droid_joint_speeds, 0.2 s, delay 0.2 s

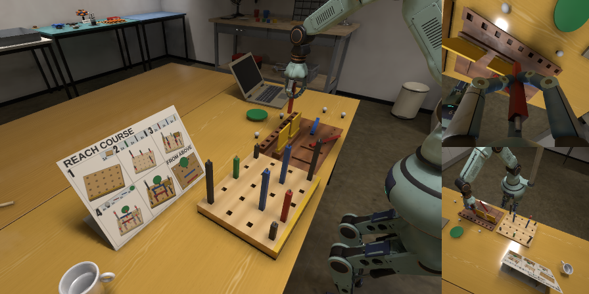R joints 17 28 92 3 52 72, 496 -159 937, 1 -1 -100, -3 -100 1, 9, tips 0 -10 143, 13 4 145, -14 5 145. Torso joints 248. Base. Camera 182 848 1373, 47 -67 -58, -82 -57 -1

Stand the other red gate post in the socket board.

[-0.35, -0.44, 0.50, -0.07, -0.08, 0.39, 1.00, 0.000, 0.000, 0.000, 0.000, 0.000, 0.000, 0.000, 0.000, 0.000, 0.000, 0.000, 0.000, 0.00]
